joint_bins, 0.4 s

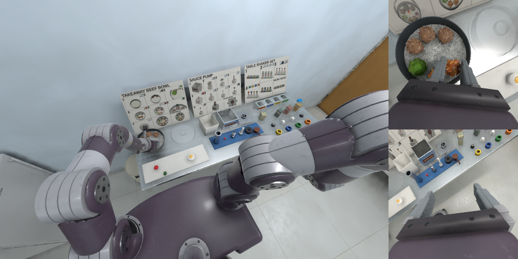R joints 111 7 26 130 78 42 25, 102 -492 301, 58 -32 -75, -48 -88 1, 94. L joints -14 35 61 68 140 18 20, 508 34 89, 45 -31 -84, -57 -82 0, 35. Torso joints 880. Base. Camera 7 -29 885, 52 -21 -83, -38 -92 0

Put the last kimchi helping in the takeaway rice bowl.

128 128 128 128 128 128 128 255 128 133 130 123 130 129 126 92 128 128 128 128
